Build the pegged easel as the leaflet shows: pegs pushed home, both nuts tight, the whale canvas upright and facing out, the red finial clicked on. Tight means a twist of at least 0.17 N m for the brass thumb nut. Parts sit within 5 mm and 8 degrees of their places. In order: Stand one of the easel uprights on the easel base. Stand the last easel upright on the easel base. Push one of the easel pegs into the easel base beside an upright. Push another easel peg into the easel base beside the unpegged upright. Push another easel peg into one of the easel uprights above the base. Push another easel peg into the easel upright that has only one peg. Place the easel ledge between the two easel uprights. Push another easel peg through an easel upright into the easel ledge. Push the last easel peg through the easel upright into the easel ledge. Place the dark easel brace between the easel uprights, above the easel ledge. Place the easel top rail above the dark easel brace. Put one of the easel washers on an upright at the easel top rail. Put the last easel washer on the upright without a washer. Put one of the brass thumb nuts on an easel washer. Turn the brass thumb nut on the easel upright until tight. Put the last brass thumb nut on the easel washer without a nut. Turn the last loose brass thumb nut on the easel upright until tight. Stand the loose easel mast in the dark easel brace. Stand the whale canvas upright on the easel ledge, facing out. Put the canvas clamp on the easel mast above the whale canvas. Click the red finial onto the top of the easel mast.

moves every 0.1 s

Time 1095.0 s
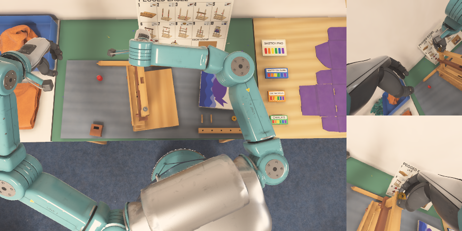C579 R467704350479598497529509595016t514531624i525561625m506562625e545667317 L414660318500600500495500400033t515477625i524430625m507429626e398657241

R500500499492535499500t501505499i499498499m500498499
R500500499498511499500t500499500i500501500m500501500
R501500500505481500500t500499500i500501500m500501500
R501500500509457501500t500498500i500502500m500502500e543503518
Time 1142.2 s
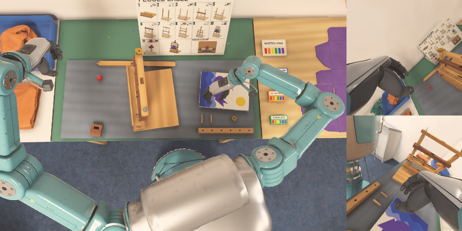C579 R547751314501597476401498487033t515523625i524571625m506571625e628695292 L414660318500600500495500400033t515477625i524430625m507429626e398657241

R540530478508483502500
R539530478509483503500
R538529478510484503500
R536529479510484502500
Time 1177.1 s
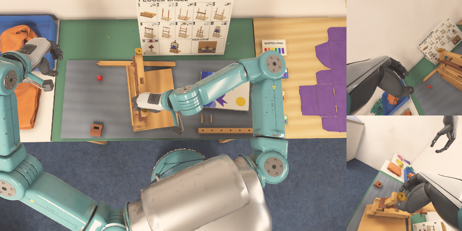C579 R475704295480598498404481519027t513525624i524569626m506566624e573676322 L414660318500600500495500400033t515477625i524430625m507429626e398657241

R499499502509455502500i500501500m500504501
R499500501509456502500t501499500
R499500501509455501500t501500500i500499500m500499500e482518501
R499500501510451501500
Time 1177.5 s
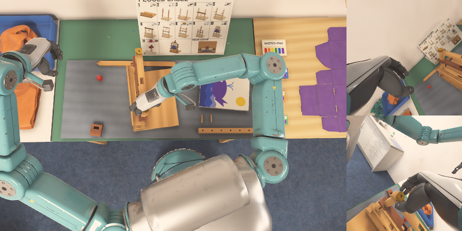C579 R475704296479598498409480463032t514524625i524570626m506571625e572681322 L414660318500600500495500400033t515477625i524430625m507429626e398657241

R499500500511446502500
R499500499512444502500
R499500499512446502500t500503500i500497500m500498500
R500500499509461501500t500508500i500494500m500492500
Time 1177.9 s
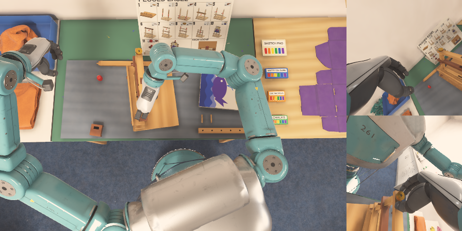C579 R474704296478598497470490405030t515524625i524569626m506570625e554684321 L414660318500600500495500400033t515477625i524430625m507429626e398657241

Rt500505500m500489500
R501500501499513499500t500505500i500494500m500495500e512498503
R501500501493539498500i500499500m500496500
R502501501489553498500t501508498i499496499m500498499
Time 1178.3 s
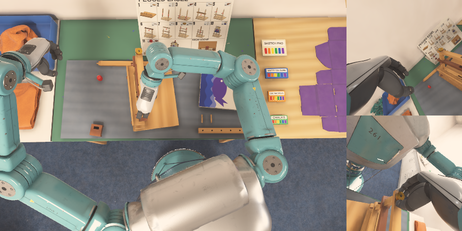C579 R474704296479598498461490409019t514529625i524564626m506562625e557683321 L414660318500600500495500400033t515477625i524430625m507429626e398657241

R501501500488556498500t503517495i498492497m500494497e549496505
R501500499488553499500t504523491i498488496m499491495
R501500498489549499500t504522492
R501499498490547499500t504522492i498486496m500491496
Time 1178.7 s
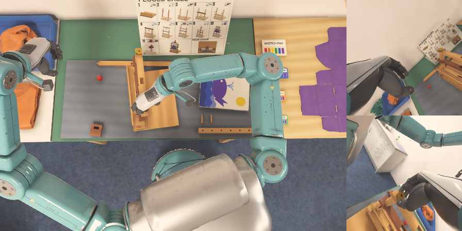C579 R475704296480598498409481463015t513532624i524564625m506560624e573680322 L414660319500600500495500400033t515477625i524430625m507429626e398657241

R501499497490546499500e507489499
R500499497490546500500
R500499497490548500500
R500499497489551499500t507522492
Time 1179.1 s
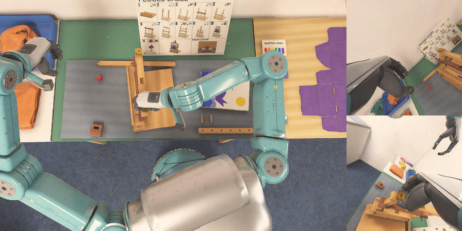C579 R475704296480598497406482529015t512532624i524563626m507560624e572675322 L414660319500600500495500400033t515477625i524430625m507429626e398657241

R499499497489554499500
R499499497489554499500t505518494i498489496m499493497
R499499498493539500500t501507498i499496499m500497499
R499499498497518500500t499499500i500500499m500501500
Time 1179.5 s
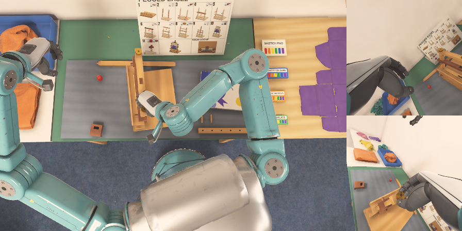C579 R475704295479598497447492584015t514532624i524564626m506560624e555670320 L414660318500600500495500400033t515477625i524430625m507429626e398657241

R500499499503488500500t499499500i500501500m500501500e511499502
R500500500509462501500t500498500i500501500m500502500
R501500500512448502500t500498500i500502500m500502500
R501500500512445502500t500495500i500504500m501506500
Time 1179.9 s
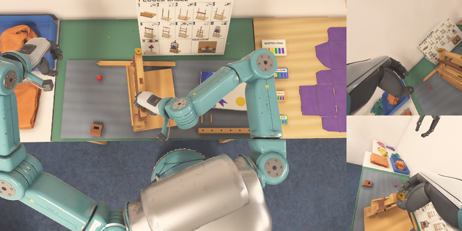C579 R475704295480598498418485555020t513529624i524567626m506563625e566673322 L414660318500600500495500400033t515477625i524430625m507429626e398657241

R500500500511448502500t501494500i500505499m500508500e534507500
R499499500510452502500t502496500m500508500
R499499501509454502500i500501500m500504501
R499500502509455501500i500499500m500500501
